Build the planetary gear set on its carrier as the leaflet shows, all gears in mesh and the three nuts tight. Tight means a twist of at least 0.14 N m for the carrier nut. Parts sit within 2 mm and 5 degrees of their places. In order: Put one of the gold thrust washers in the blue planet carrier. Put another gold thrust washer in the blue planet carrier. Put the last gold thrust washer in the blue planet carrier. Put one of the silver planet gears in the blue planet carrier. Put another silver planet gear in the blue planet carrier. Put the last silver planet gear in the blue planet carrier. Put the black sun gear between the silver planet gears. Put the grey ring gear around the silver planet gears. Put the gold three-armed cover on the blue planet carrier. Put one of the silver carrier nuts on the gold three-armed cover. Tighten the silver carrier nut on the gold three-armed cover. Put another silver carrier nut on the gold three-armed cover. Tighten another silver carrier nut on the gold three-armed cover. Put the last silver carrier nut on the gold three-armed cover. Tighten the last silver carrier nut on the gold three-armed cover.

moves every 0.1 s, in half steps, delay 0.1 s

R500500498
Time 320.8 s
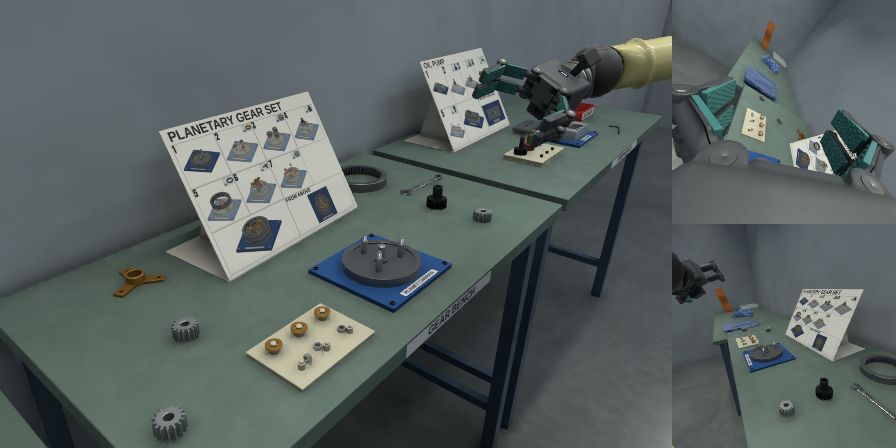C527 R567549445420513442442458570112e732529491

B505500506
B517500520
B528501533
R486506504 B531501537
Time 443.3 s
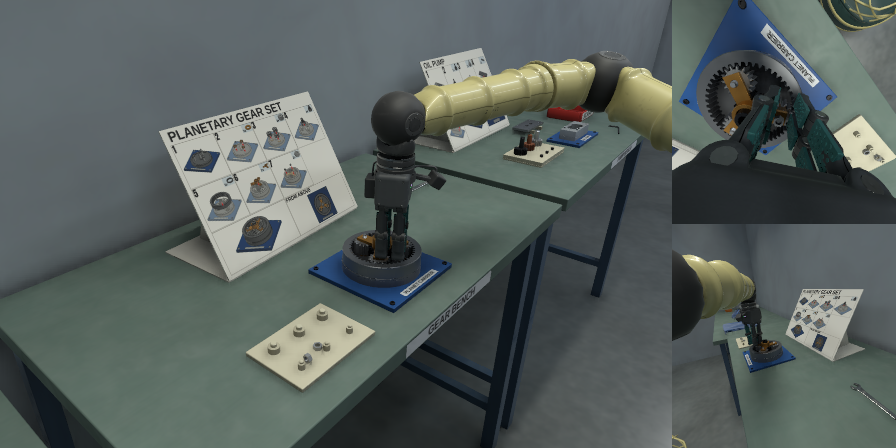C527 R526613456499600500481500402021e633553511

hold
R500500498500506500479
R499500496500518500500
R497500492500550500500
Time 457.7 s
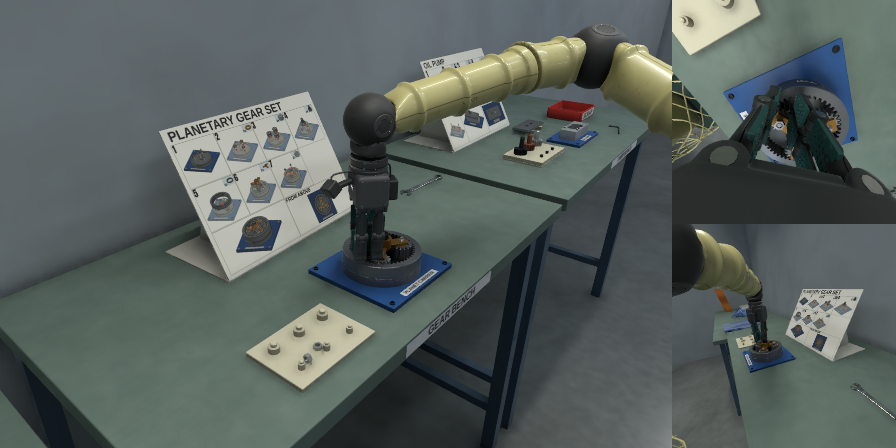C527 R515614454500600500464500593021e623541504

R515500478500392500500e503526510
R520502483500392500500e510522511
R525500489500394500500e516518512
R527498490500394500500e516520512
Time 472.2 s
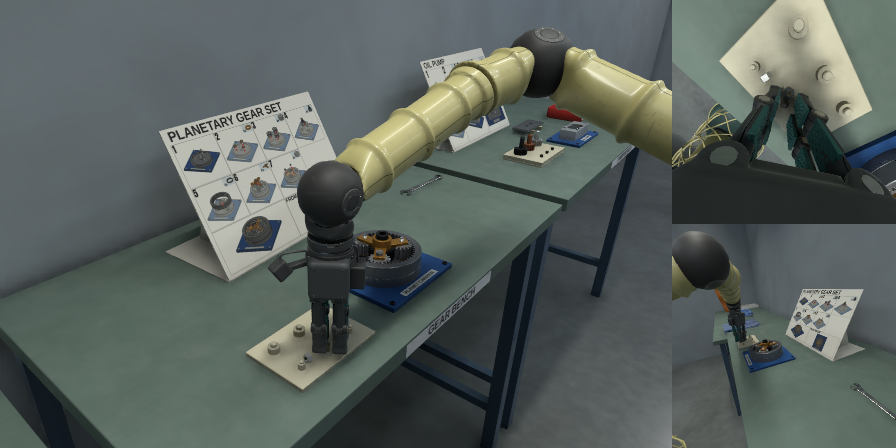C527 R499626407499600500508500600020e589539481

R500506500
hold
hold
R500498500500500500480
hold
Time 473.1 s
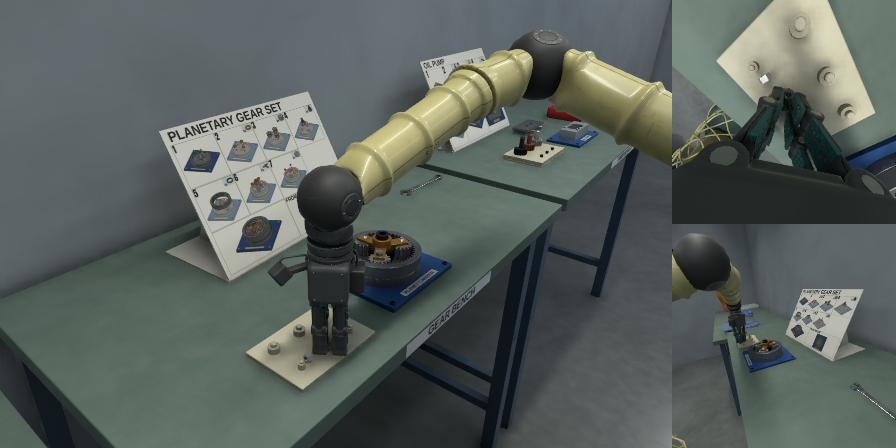C527 R499627407500600500507500600013e589540481

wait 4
R500502500
hold
hold
R500482500
R501462504500498500500
R507440519500484500500
R517430536500466500500
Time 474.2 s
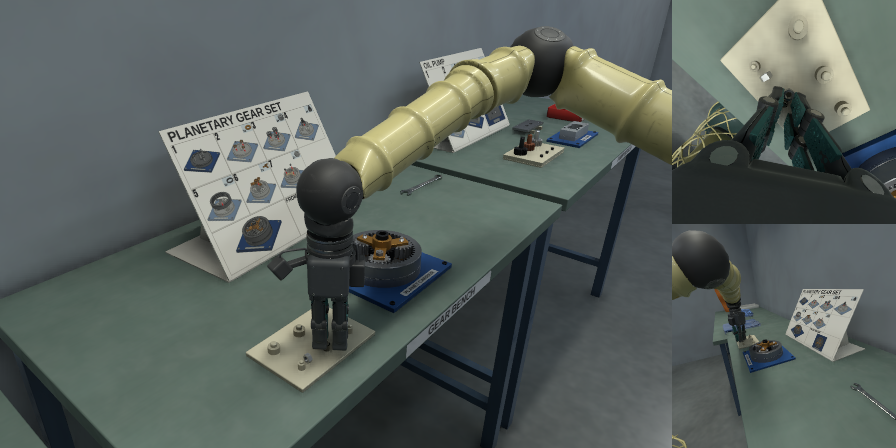C527 R499623407499600500507500600013e590538481

R526436557500446500500
R532448572500432498500
R535462578500426498500e562516552
R535474580500424498500e559522550
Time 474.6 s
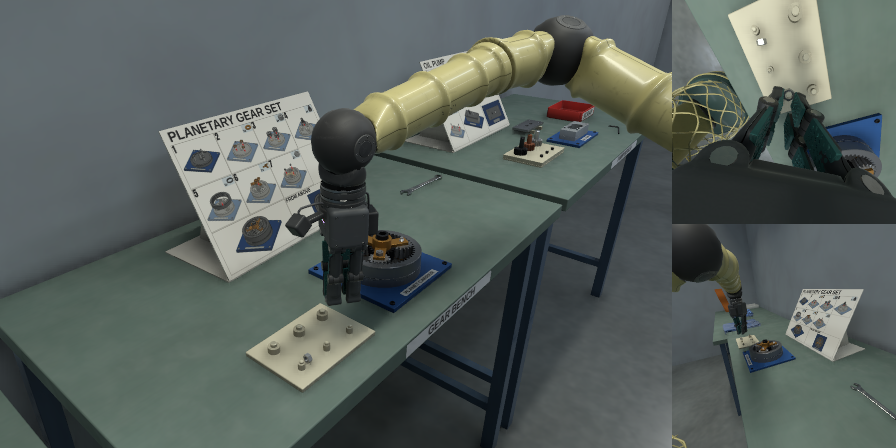C527 R505608421499600499462500593013e604536492

R535480580500424498500e561522546
R535484578500426500500e560522542
R535490578500426500500e560524540
R535494580502424500500e557524537
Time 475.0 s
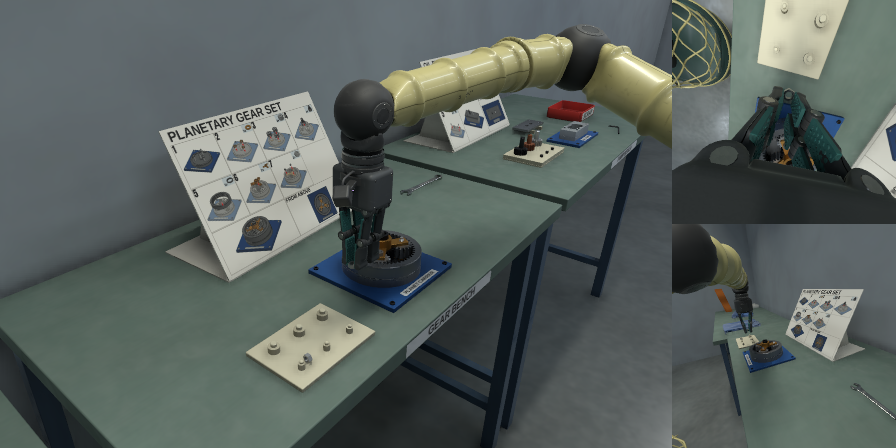C527 R512604436500600499422500563013e615540499

R535496578502424500500
R535498578500424498500
R535504580500426498500
R535508580500426500500
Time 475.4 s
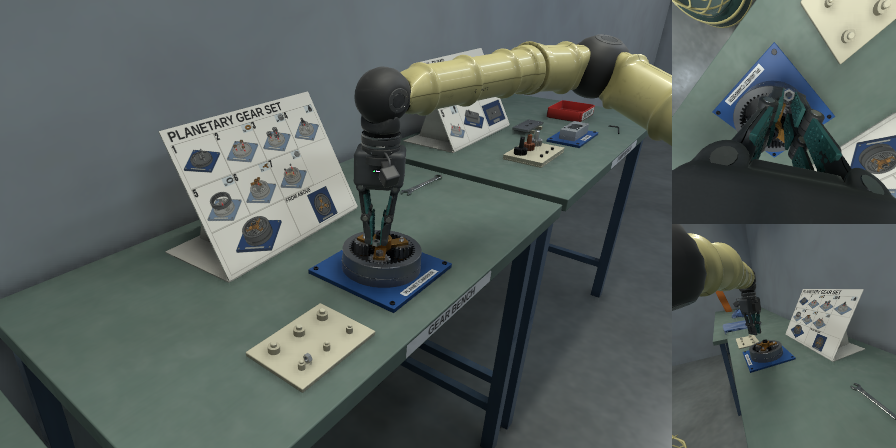C527 R521603453500600499401500510013e628545507

R534512574500430500500
R531516566502436500500e545530520
R523524549502450500500
R514526530500468500500
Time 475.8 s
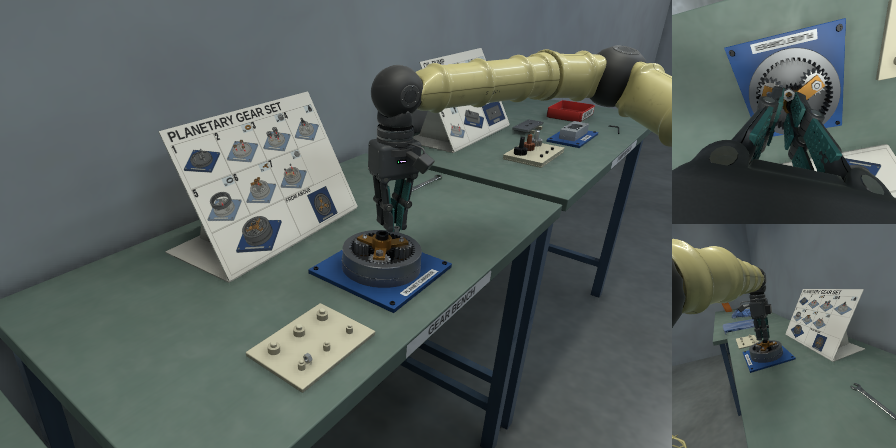C527 R528606470500600499409500458013e640551512

R506516513500484500500
hold
R500500498502500500500
hold
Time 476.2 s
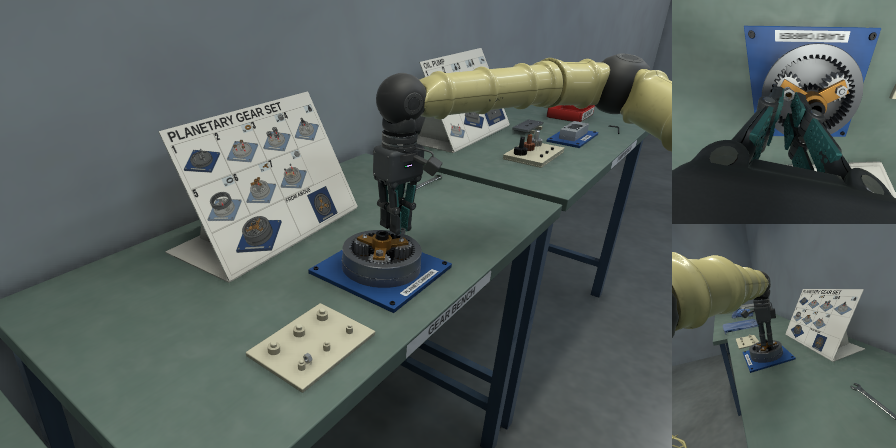C527 R530610474500600500417500445013e643554514

R500500500
R500506500
R500514500
R500516500
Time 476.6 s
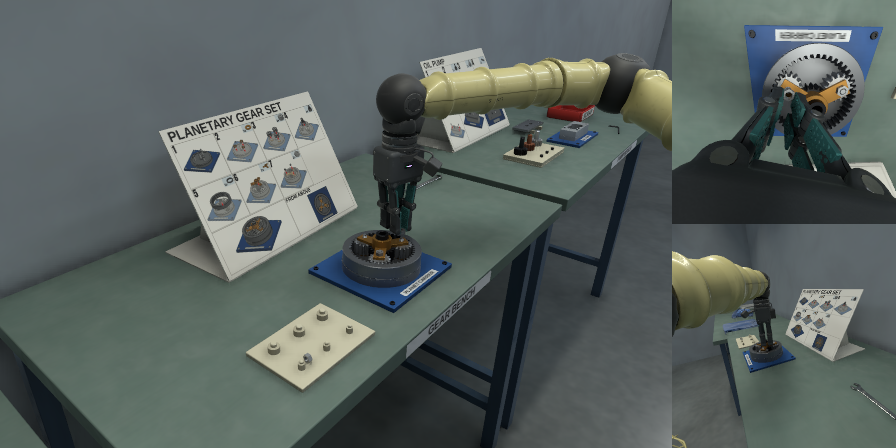C527 R530611474501600500416500445013e643554514

R502512500500506502500
R506506501502542502500
R514504502502580500500
R518504502500598500500e514496502
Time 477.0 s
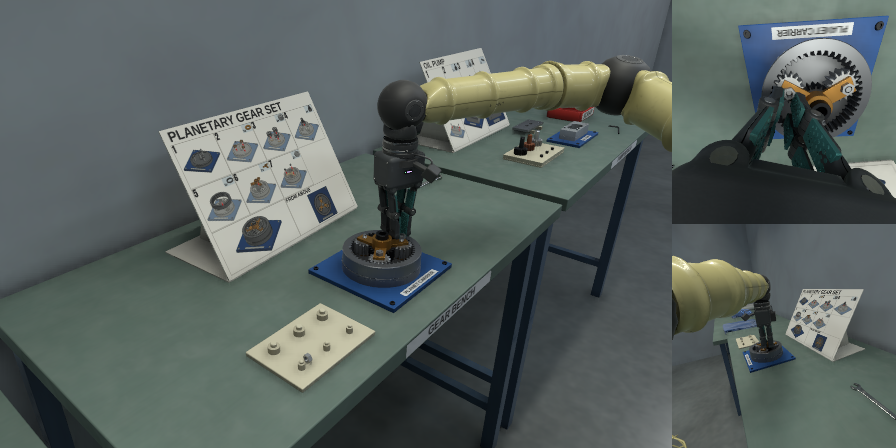C527 R531612475500600501410500457012e644554514

R518504498500600500500
R518502496500600498500
R515502492500600498500
R515502488500600500500e512490500
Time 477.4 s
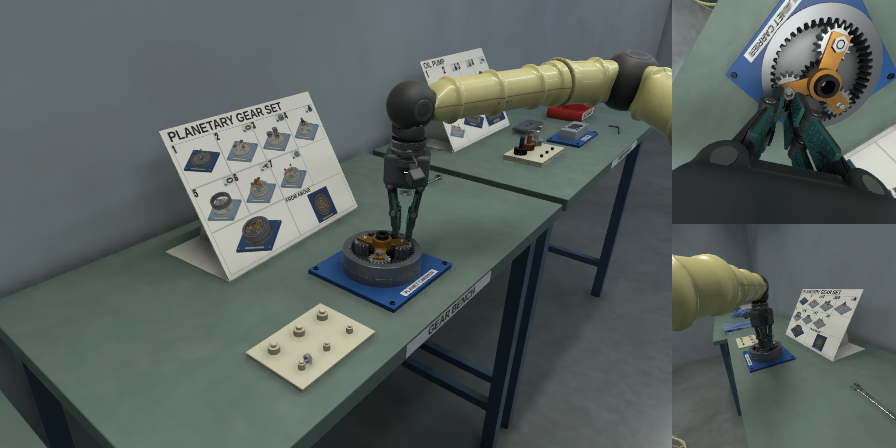C527 R535613475500600500405500530012e648552514

R510502486500598500500e506492499
R508502485500596500500e502490498
R506502483500596500500e502488498
R502502484500596500500e497486496
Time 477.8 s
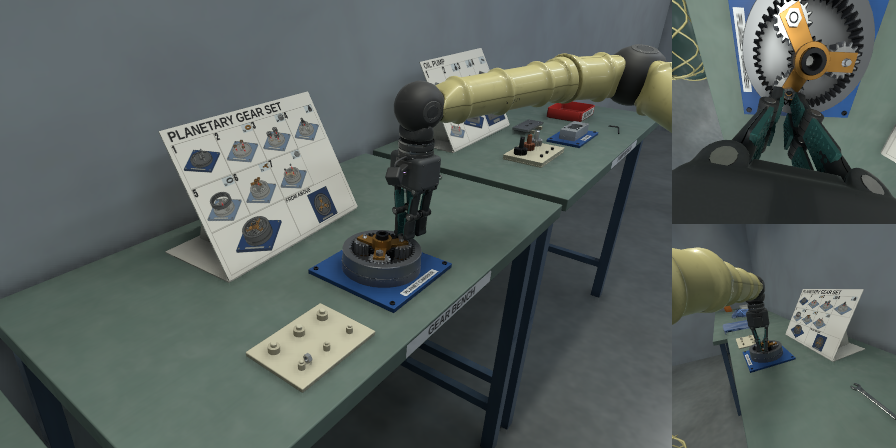C527 R538613473499600501450499587012e650550514

R500502482500596500500e493484495
R496502482500598500500e489484493
R492502483500598500500e489484493
R490502485500600500500e487480492
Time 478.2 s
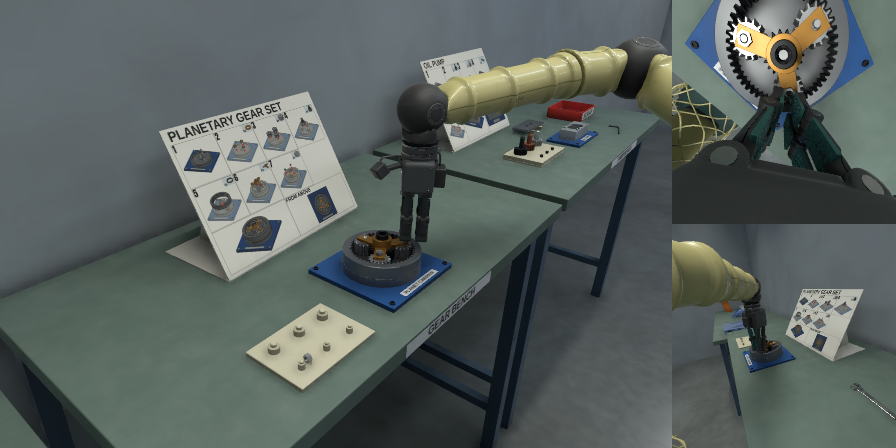C527 R538613469500600501530499595012e648545513

R486502488500602500500e485482492
R485502490500602500500e485482492
R483502492500600502500e485484492
R483502496500598502500
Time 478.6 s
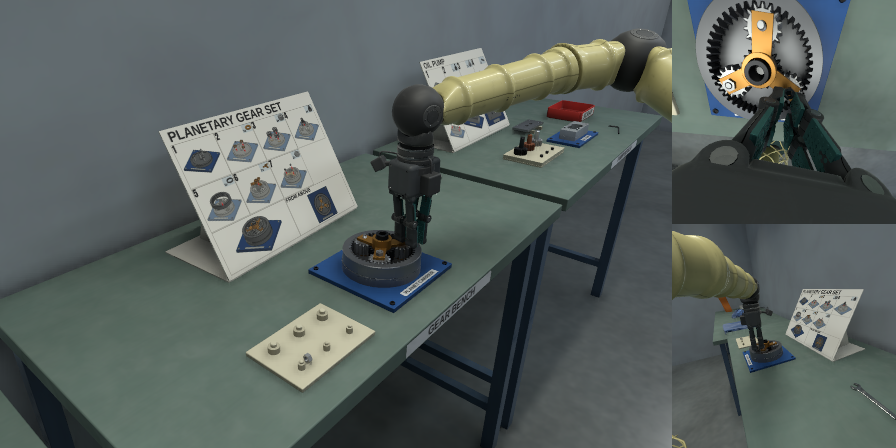C527 R536613466501600500587499548012e645541511

R488498500500568502500
R494492501
hold
R498492502502502502500
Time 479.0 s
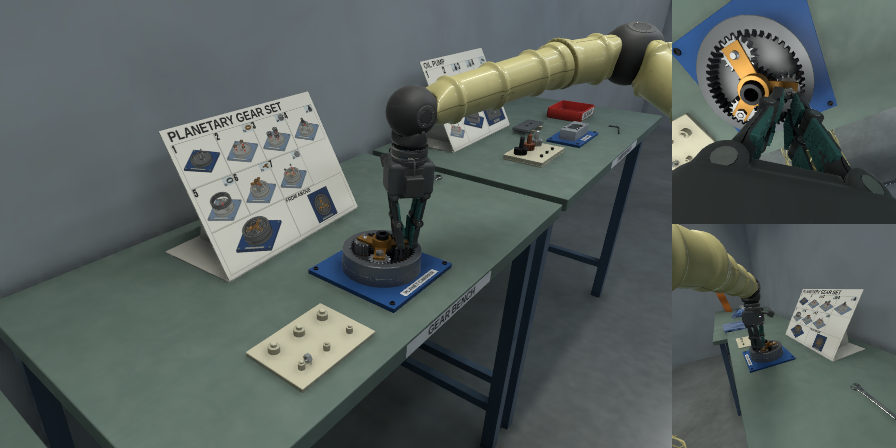C527 R534613465500600500599500512012e644539510

hold
hold
R499494504502500500514
R501498504502492500509
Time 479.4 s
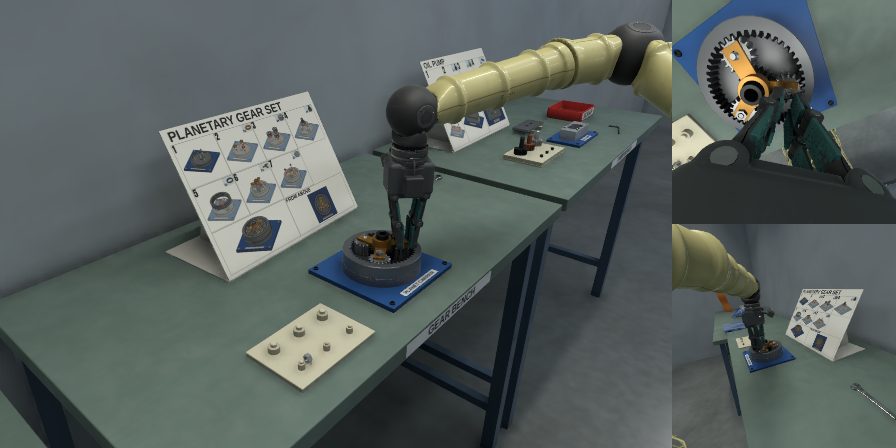C527 R534613465500600500599500511012e643539510

R508498503502456502500
R518500498500418502500
R522500501500400500500e520524511
R521500507500396500500e522528513
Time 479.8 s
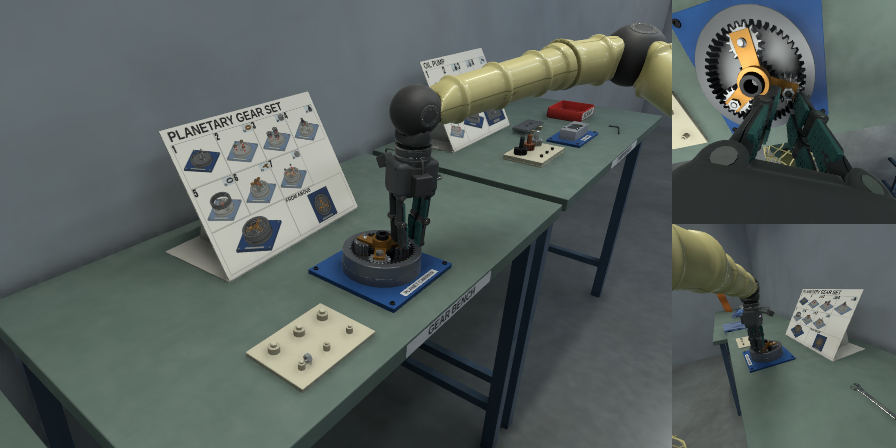C527 R536612465500600500586500551021e647542512

R518500514500400500500e522524511
R515500518500402500500e519522509
R509500519500404498500
R503500522500406498500
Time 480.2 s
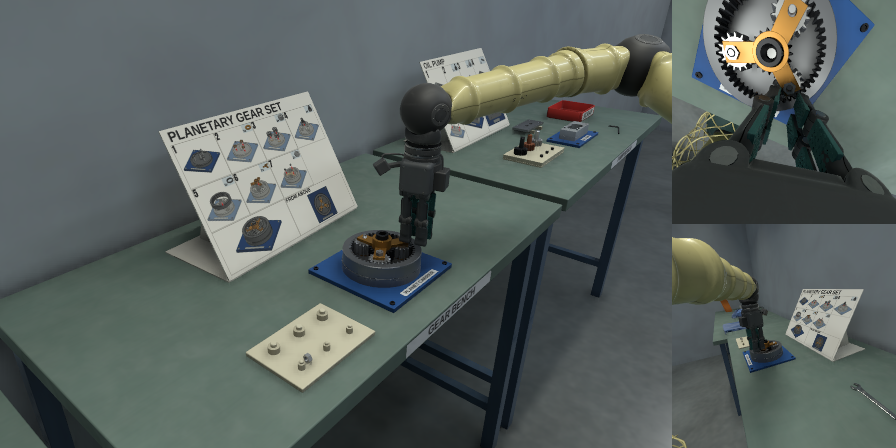C527 R540613469500600500527500596021e651546514

R497500523500406500500
R495500521500406500500e505518505
R491500519500404500500e499520504
R486500518500404500500e494518503
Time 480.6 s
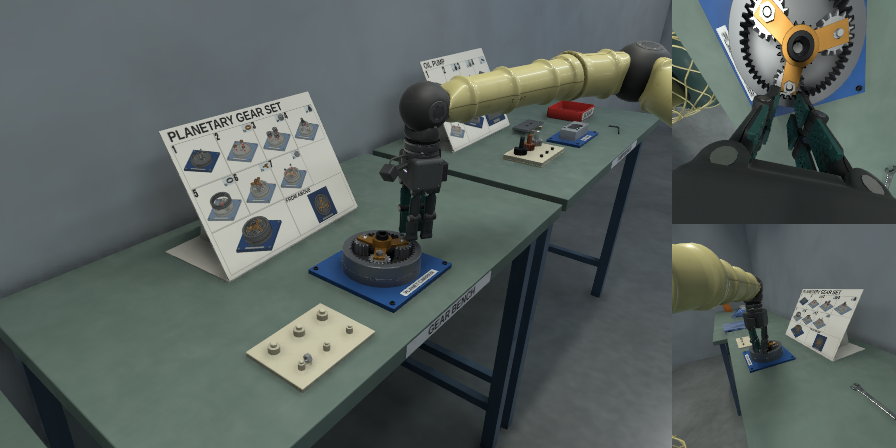C527 R539613474500600500457500590021e652550515

R482500513500404500500
R479500507500402500500
R478498501500400500500
R479498493500400500500e475512497
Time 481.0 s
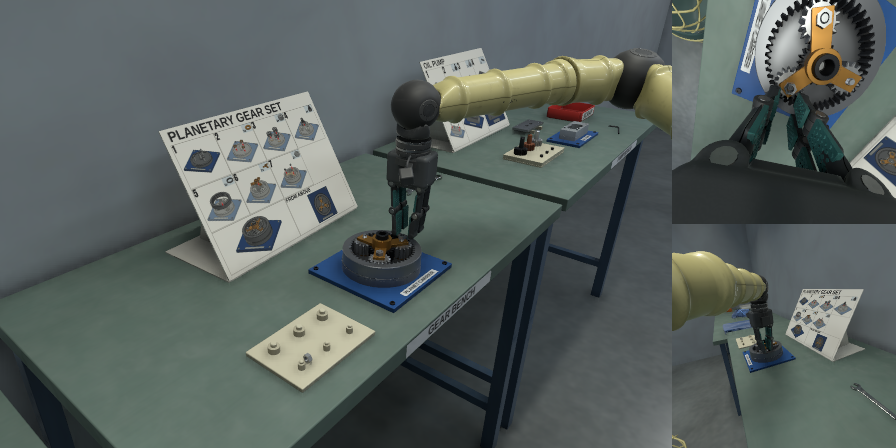C527 R535613476500600500407500537021e648552514

R483500490500414500500e480514499
R491502495500454500500
R498500498
R500500498500498500500
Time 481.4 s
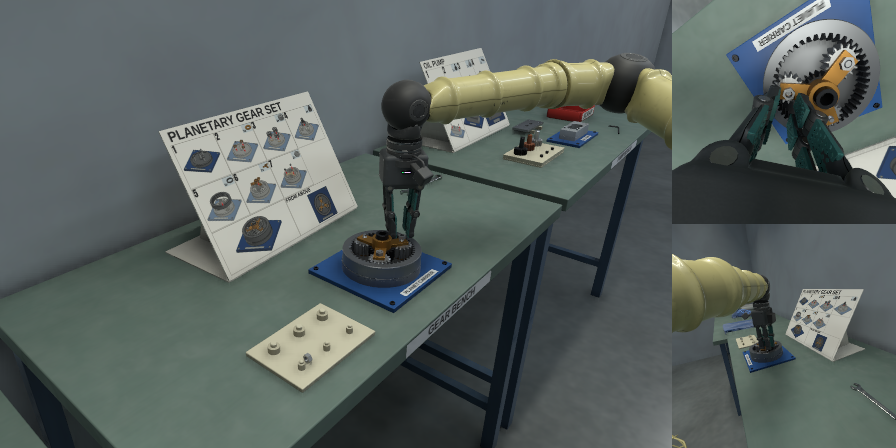C527 R533613475500600500401500489021e646554514

hold
hold
R502500498500508500479
R502500498500518500500
